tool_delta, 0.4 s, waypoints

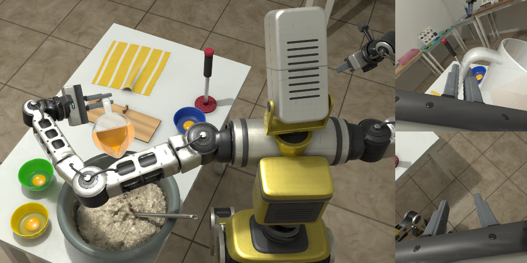R 513 1147 1132, -30 85 42, 81 0 58, 44. L -229 1099 931, 89 18 42, 20 67 -71, 10. Base. Camera 1403, 2 80 60, 100 -3 0

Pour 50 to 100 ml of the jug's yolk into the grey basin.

R500500500 L501500500501501501490 B500500500
